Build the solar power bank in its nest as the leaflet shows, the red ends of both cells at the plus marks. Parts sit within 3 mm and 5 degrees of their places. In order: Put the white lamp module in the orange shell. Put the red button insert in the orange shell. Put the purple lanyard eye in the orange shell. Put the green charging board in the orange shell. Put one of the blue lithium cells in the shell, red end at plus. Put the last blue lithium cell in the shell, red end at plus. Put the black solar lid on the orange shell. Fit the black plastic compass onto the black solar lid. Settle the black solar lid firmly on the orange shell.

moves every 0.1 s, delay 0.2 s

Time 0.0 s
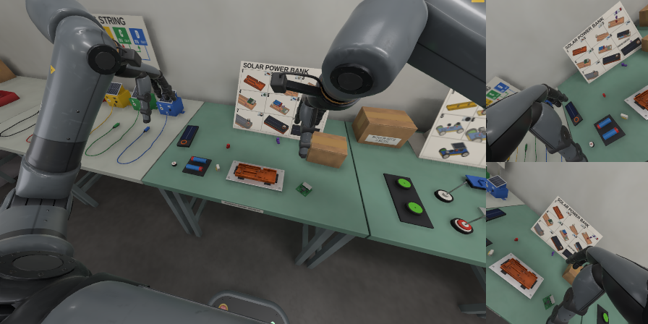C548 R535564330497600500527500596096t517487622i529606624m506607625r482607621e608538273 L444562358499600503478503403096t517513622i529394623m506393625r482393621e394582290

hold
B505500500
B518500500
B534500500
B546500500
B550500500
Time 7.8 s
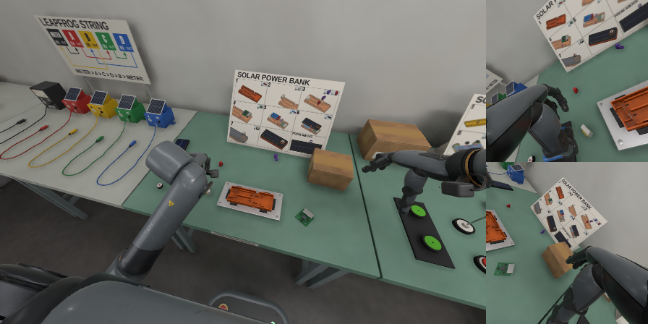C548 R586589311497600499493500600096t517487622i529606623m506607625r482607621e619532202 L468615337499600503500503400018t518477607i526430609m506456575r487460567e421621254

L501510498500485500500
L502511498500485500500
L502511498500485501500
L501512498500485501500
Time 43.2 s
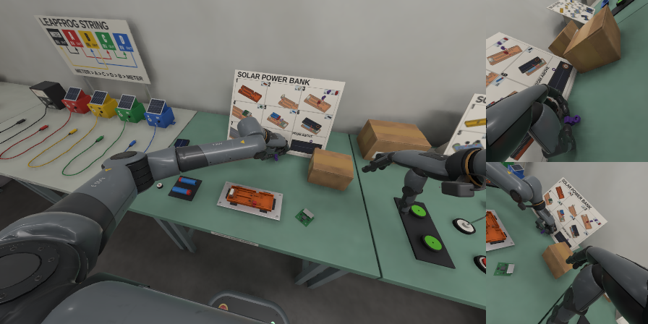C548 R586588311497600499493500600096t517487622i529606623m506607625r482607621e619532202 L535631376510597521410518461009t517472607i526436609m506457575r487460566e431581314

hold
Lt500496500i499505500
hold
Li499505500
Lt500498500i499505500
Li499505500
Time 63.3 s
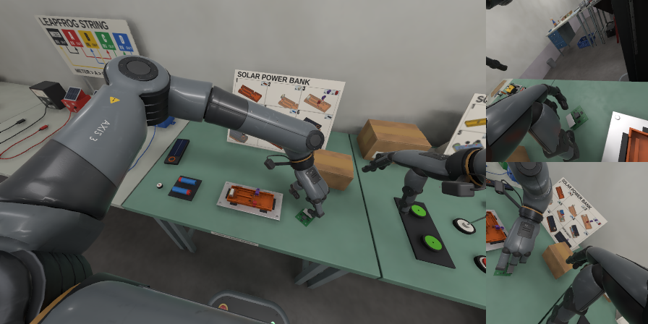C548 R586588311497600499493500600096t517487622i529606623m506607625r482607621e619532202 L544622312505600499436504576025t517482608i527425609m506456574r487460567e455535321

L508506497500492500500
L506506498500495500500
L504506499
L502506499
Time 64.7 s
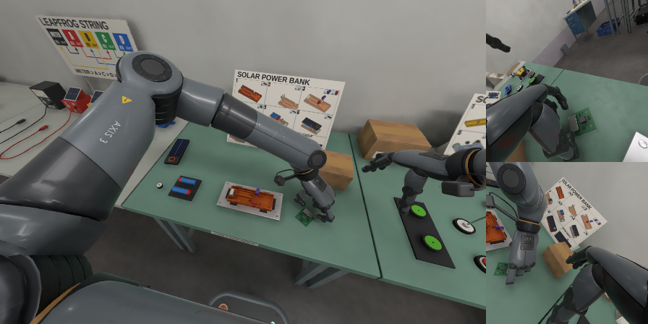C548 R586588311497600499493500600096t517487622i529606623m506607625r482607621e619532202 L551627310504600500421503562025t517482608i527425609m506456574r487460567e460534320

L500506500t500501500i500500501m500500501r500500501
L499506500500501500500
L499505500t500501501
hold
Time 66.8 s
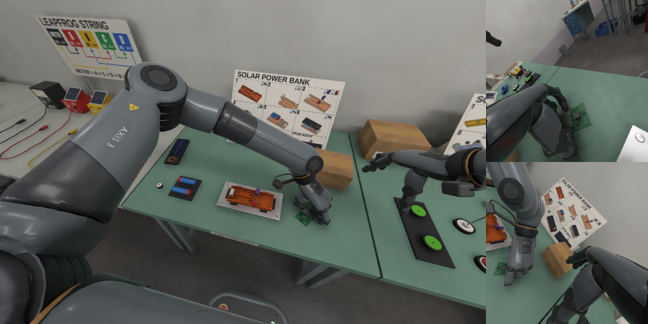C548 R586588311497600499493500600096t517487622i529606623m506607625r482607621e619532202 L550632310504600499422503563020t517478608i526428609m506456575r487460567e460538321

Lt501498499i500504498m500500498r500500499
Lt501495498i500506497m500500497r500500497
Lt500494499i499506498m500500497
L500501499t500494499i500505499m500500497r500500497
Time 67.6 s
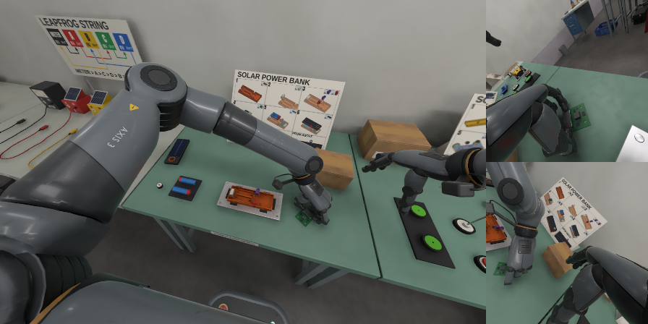C548 R586588311497600499493500600096t517487622i529606623m506607625r482607621e619532202 L550633310504600499422503563014t517475607i526432608m506456570r487460562e460538321

Lt501494498m500500497
Lm500500497r500499498
hold
Lm500499498r500499499
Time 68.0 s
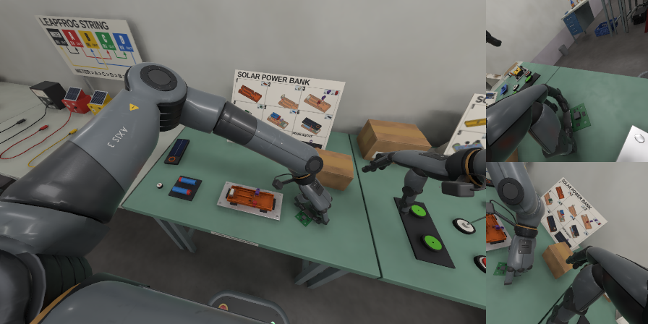C548 R586588311497600499493500600096t517487622i529606623m506607625r482607621e619532202 L550632310504600499422503563014t517475607i526432609m506456567r487460559e460538321

L500500500
L500498500r500499499
L500495500
L500493500
L500493500t501493498i499508497r500499499
L500494500
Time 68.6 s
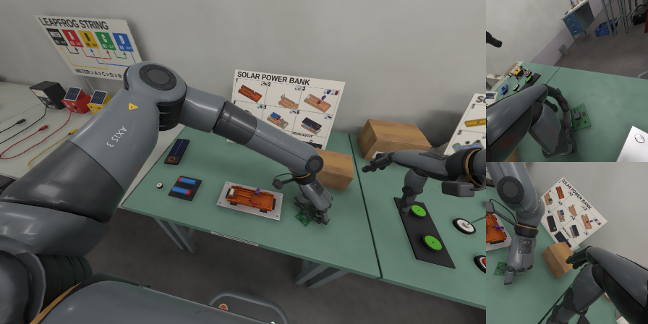C548 R586588311497600499493500600096t517487622i529606623m506607625r482607621e619532202 L550632310504600499422503563015t517475607i526432609m506455564r487458557e460537321

L500496500
hold
hold
hold
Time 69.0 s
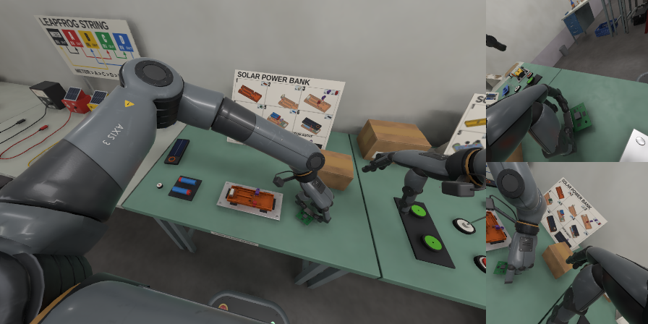C548 R586588311497600499493500600096t517487622i529606623m506607625r482607621e619532202 L550629310504600499422503563015t517475608i526433609m506455564r486457556e459536321

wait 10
L499498500
L499496500
L500493500501501500500
L500490500501503500500
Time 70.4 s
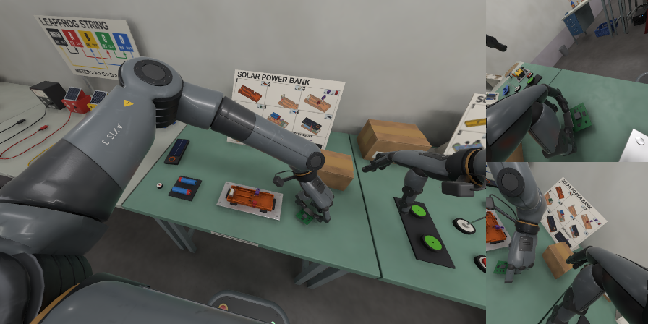C548 R586588311497600499493500600096t517487622i529606623m506607625r482607621e619532202 L550629310504600499422503563015t517475608i526433609m506455564r486457556e459536321

L499489500500505500500
L497489500500507500500
L494489501501510500500e497499500
L492489502501512499500
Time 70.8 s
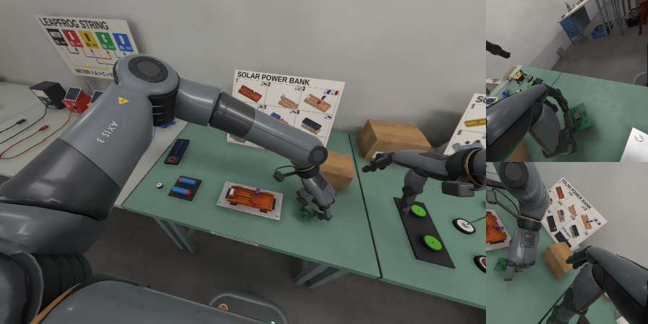C548 R586588311497600499493500600096t517487622i529606623m506607625r482607621e619532202 L550625310504600500426503567015t517475608i526433609m506455564r486457556e458535321

L490492503501513499500
L487495503501514500500
L484498504502514500500
L483500504502513500500e493501501
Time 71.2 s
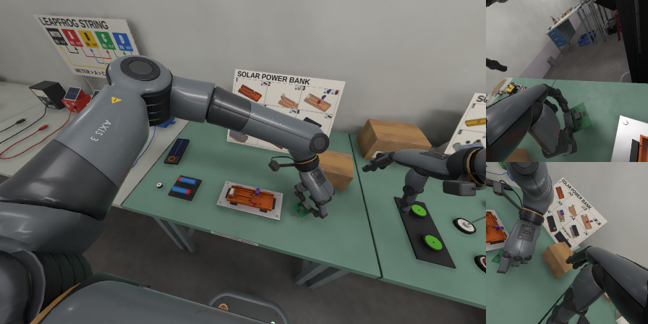C548 R586588311497600499493500600096t517487622i529606623m506607625r482607621e619532202 L545620311505600501440502580015t517475608i526433609m506455564r486457556e455535321

L483500503501513500500
L483500503501513500500
L483500504501513500500
L483500505501513499500
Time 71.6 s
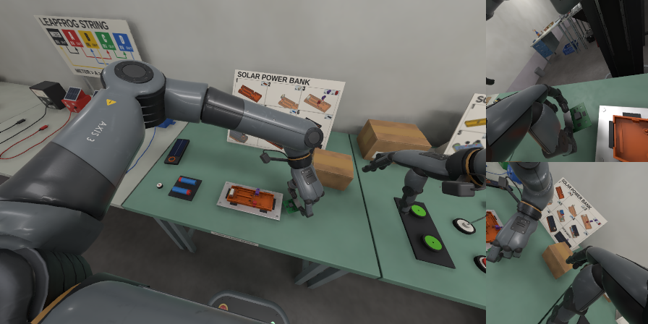C548 R586588311497600499493500600096t517487622i529606623m506607625r482607621e619532202 L537620313506600502457500590015t517475608i526433609m506455564r486457556e452537322

L483500505501513499500e494499500
L482500504501513500500t502493498
L482499503501513500500
L483500503501513499500
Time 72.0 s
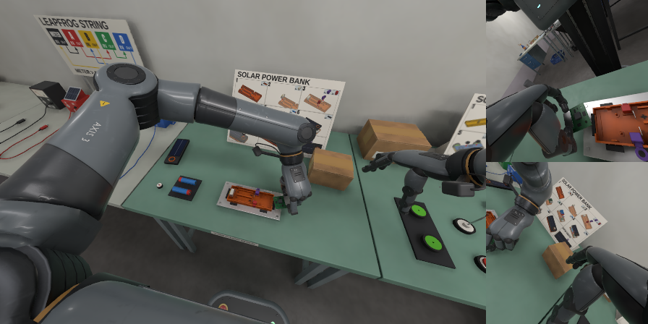C548 R586588311497600499493500600096t517487622i529606623m506607625r482607621e619532202 L530621316508600503475499597015t517475608i526433609m506455564r486457556e449538322

L484500504501513499500
L486500503501513499500
L488501502501511500500
L490502502501509500500
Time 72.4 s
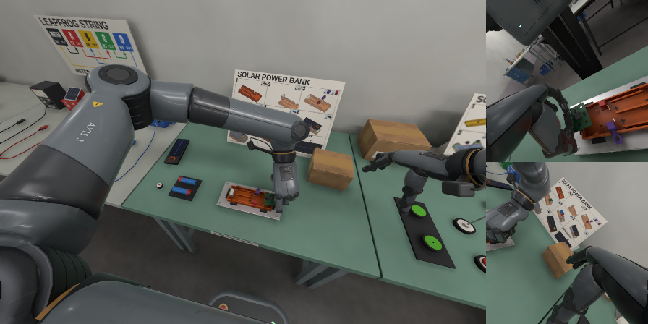C548 R586588311497600499493500600096t517487622i529606623m506607625r482607621e619532202 L522621318510599503495498600015t517475608i526433609m506455564r486457556e445538322

L494503502501506500500e500499500
L496505501500503500500
L498506500
L499506500
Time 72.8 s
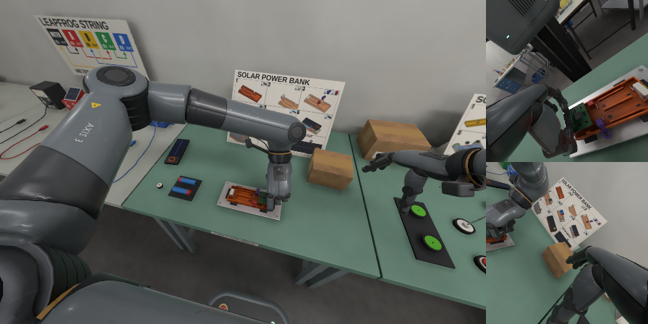C548 R586589311497600499493500600096t517487622i529606623m506607625r482607621e619532202 L518622319511599503507497600015t517475608i526433609m506455564r486457556e444539322

L500505500
L501505500
L501504500
L500503500
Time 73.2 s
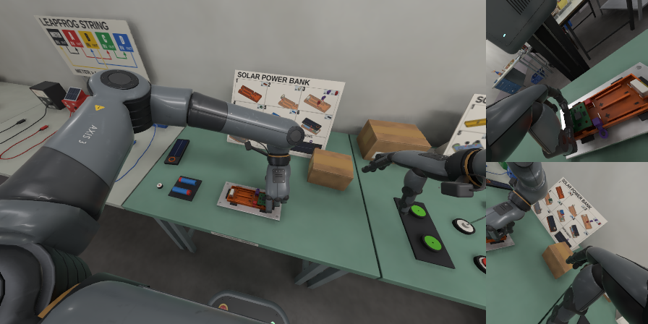C548 R586589311497600499493500600096t517487622i529606623m506607625r482607621e619532202 L518625319511599502507497600015t517475608i526433609m506455564r486457556e444540322

hold
hold
hold
L500499500501501499500
L499499500501502499500
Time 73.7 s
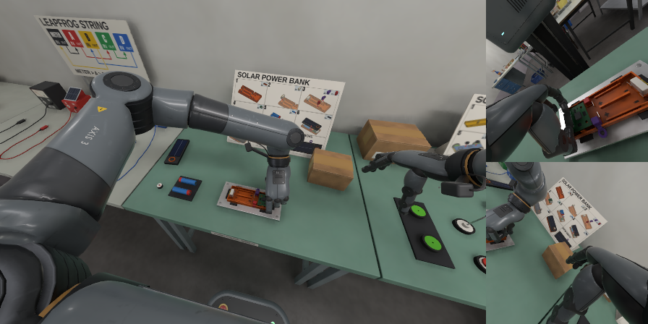C548 R586589311497600499493500600096t517487622i529606623m506607625r482607621e619532202 L518626319511599502507497600015t517475608i526433609m506455564r486457556e445541322

L499500500501502499500
hold
hold
L500501500
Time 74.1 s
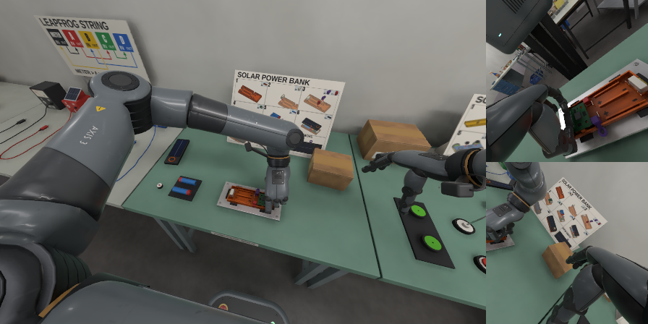C548 R586589311497600499493500600096t517487622i529606623m506607625r482607621e619532202 L518626320512599503509496599015t517475608i526433609m506455564r486457556e444541322

hold
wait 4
L500501500
hold
L499501500
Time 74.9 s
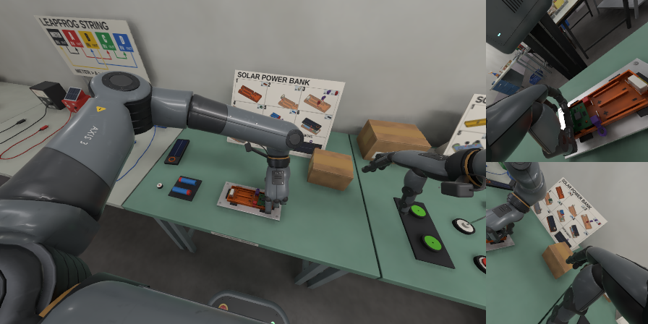C548 R586589311497600499493500600096t517487622i529606623m506607625r482607621e619532202 L518626320512599503509495599015t517475608i526433609m506455564r486457556e444541322

L499501500
L500502500
hold
L500501500
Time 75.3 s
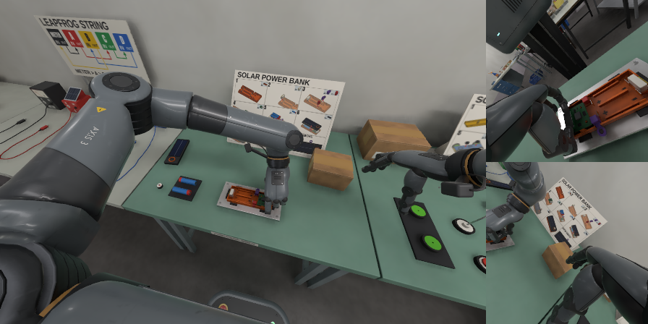C548 R586589311497600499493500600096t517487622i529606623m506607625r482607621e619532202 L518627320512599503509495599015t517475608i526433609m506455564r486457556e444542322

L500500500
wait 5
Lt501495499i500504499
Lt500499500i500501500
Lt500501500i500499500
Lt500502500i500498500
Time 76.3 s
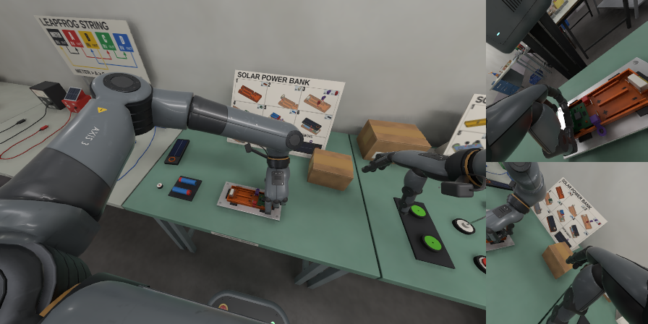C548 R586589311497600499493500600096t517487622i529606623m506607625r482607621e619532202 L518627320512599503509495599015t517475608i526433609m506455564r486457556e444542322

Lt500503500i500497500
Lt500503500i500497500
Lt500504500i500495500
hold
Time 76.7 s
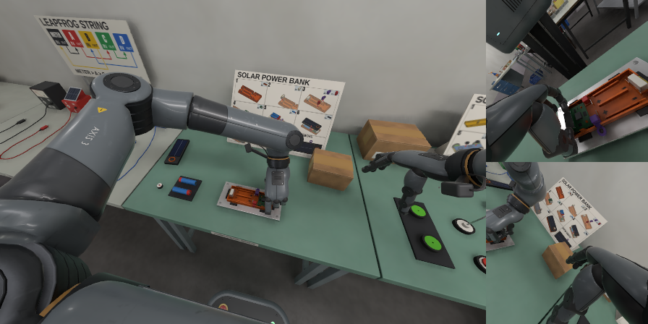C548 R586589311497600499493500600096t517487622i529606623m506607625r482607621e619532202 L518627320512599503509495599018t517478608i526431608m506455564r486457556e444542322

Li500496501
Li500496501
hold
hold
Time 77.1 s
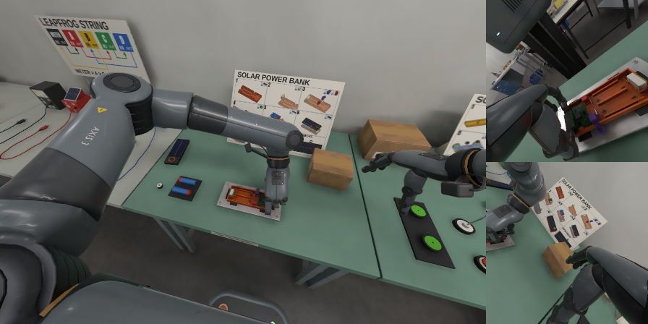C548 R586589311497600499493500600096t517487622i529606623m506607625r482607621e619532202 L518627320512599503509495599022t517481608i526429608m506455564r486457556e444542322

hold
L500499499i500496501
L500498499
L499497499
L499495498m500500501r500501501
L500493500i500501500m500501504r500501503
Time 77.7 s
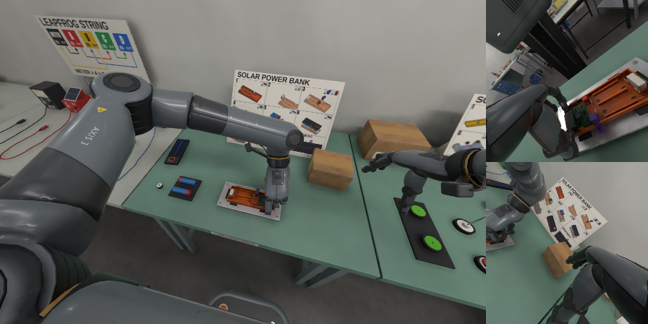C548 R586589311497600499493500600096t517487622i529606623m506607625r482607621e619532202 L518626320512599503510496599024t517481608i526426609m506455564r486457556e444542322

L500493500t500499500i500502500m500501507r500501505
L500494500t500499499i500502500m500501507r500501505
L500495500m500500506r500501506
L500496500m500500504r500501505
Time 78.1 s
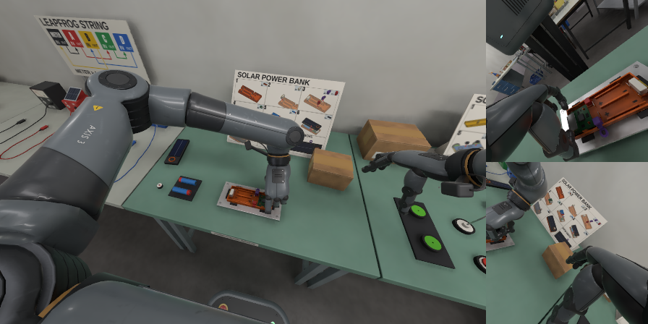C548 R586589311497600499493500600096t517487622i529606623m506607625r482607621e619532202 L518624319512599503509495599023t517481608i526426609m506456569r487458560e443541322

L500497500r500501504
hold
Lm500500501
hold
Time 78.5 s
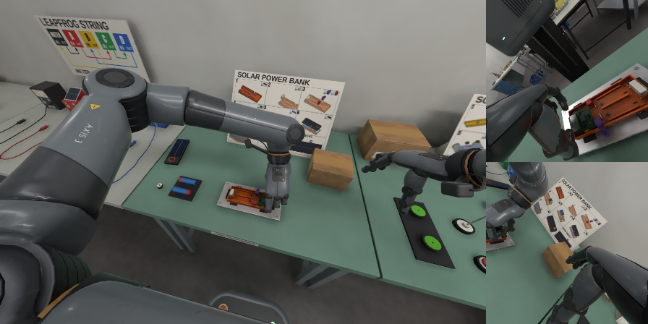C548 R586589311497600499493500600096t517487622i529606623m506607625r482607621e619532202 L518622320512599503509495599022t517480607i526427609m506456574r487460566e443540322

hold
L500499500
L500496500
L497491501
L493488502
L487486504499501500500
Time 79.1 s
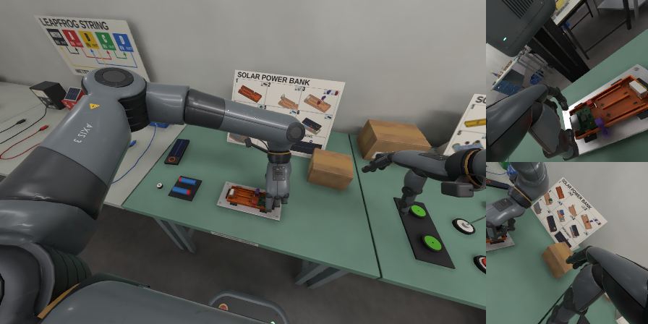C548 R586589311497600499493500600096t517487622i529606623m506607625r482607621e619532202 L518621320512599503509495599022t517480607i526427609m506456575r487460566e443540322

L481486506499502501500e486490497
L473486508499502502500
L467487509499502502500
L462491511499503502500e474493493
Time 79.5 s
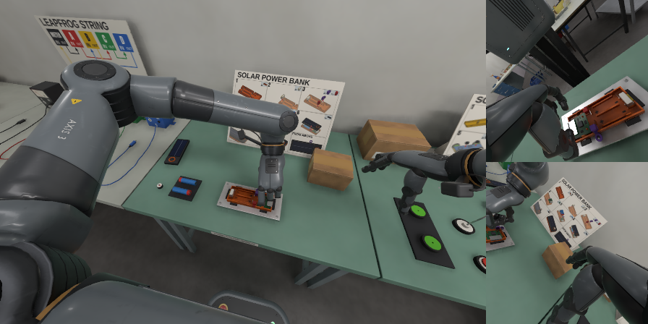C548 R586589311497600499493500600096t517487622i529606623m506607625r482607621e619532202 L511615322512599502511496599022t517480607i526427609m506456575r487460566e438537321

L459495512499503502500
L459497513499502502500
L458500513499502502500e477497491
L458501513499503503500
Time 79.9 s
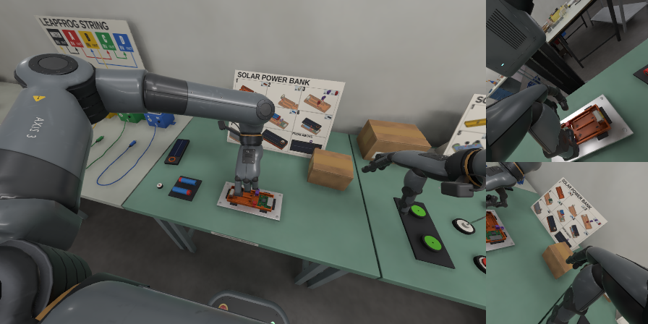C548 R586589311497600499493500600096t517487622i529606623m506607625r482607621e619532202 L495611327510600501515498599022t517480607i526427609m506456575r487460566e427533318

L458500513499503503500
L458499513499503502500e480497490
L457500512499503502500
L458501513499503503500
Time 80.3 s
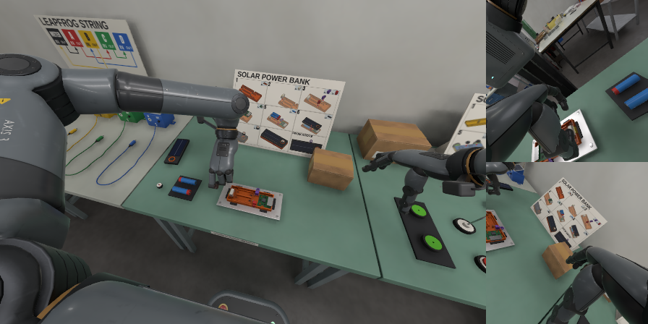C548 R586588311497600500493500600096t517487622i529606623m506607625r482607621e619532202 L478611332507600499518499598022t517480607i526427609m506456575r487460566e416532314

L460502513499502503500
L462503512499502502500e487499492
L465504511500503502500
L471504509500503502500
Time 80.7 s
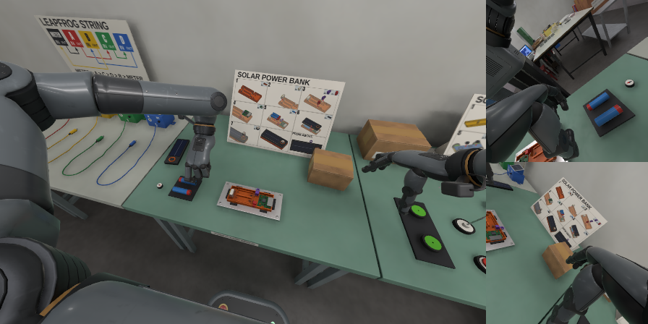C548 R586589311497600499493500600096t517487622i529606623m506607625r482607621e619532202 L458612338504600497523502597022t517480607i526427609m506456575r487460566e408533310

L477504507500502502500
L485503504
L491502502
L496501501500500501500
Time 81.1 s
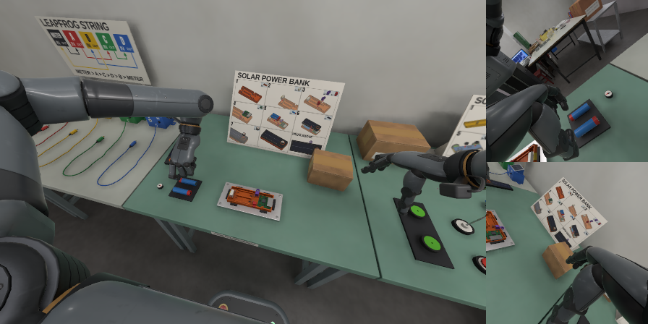C548 R586589311497600499493500600096t517487622i529606623m506607625r482607621e619532202 L446614342502600497526503597022t517480607i526427609m506456575r487460566e404533307

L499500500
hold
hold
hold
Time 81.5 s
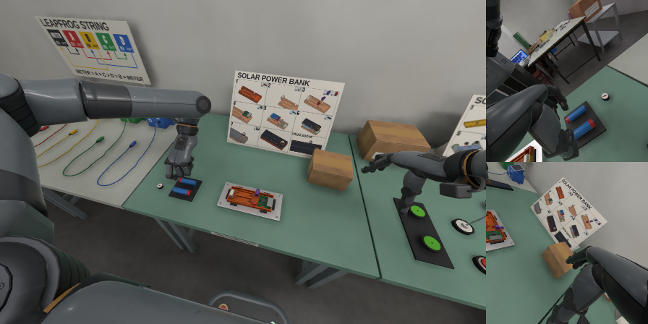C548 R586589311497600499493500600096t517487622i529606623m506607625r482607621e619532202 L445614342501600497526503596022t517480607i526427609m506456575r487460566e403534306

Lt500502504i500497505m500500504
Lt499510512i501486513m500498520
Lt499523515i502474514m500477541
Lt500527510i502473508m500445543
Lt501522503m500446528
Lm500460508
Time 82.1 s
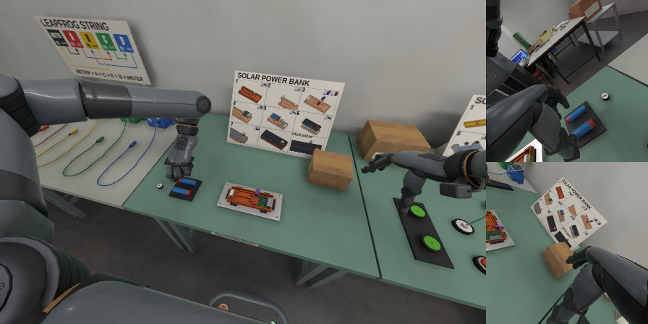C548 R586589311497600499493500600096t517487622i529606623m506607625r482607621e619532202 L445614342501600497526503597041t516490619i527412622m506453597r487460566e403534306

Lt500505499i500498500m500482500
hold
hold
L500501500t500498501i500503501m500502500
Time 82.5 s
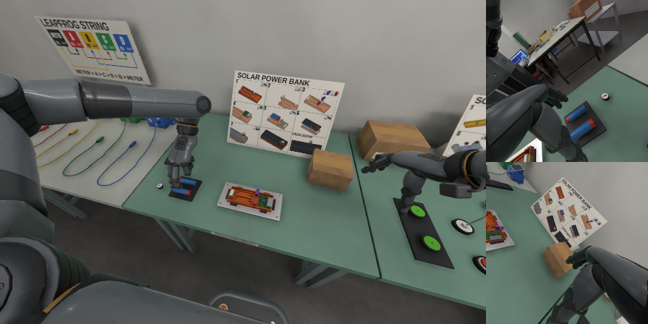C548 R586589311497600499493500600096t517487622i529606623m506607625r482607621e619532202 L445614342501600497526503597096t517512622i529394624m506396625r487460566e403534306

L500502500t500493502i499507501m500508500
L499504501t500489502i499511501m500511500
L499506501t500487501i499510500m500511500
L499509501m500511500
